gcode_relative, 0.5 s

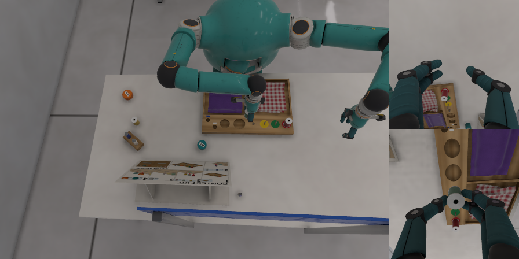R 400 27 145, 0 0 -100, -100 0 0, 20, tips 0 -18 145, 12 21 146, -12 16 146. L 470 401 165, 1 1 -100, 99 -17 0, 46, tips 0 32 145, 12 -31 147, -12 -31 147. Base. Camera 884 -85 1216, -35 -10 -93, -5 99 -9

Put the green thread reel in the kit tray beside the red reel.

T1 G91 G1 X0.6 Y98.5 Z-23.9 A0.0 B0.0 C0.0 S4.2
T1 M100 (thumb) 0.0 1.1 -0.1
T1 M100 (index) 0.0 -1.1 -1.0
T1 M100 (middle) 0.0 -1.2 -1.0
T2 G91 G1 X0.0 Y0.0 Z0.0 A0.0 B0.0 C0.0 S45.9
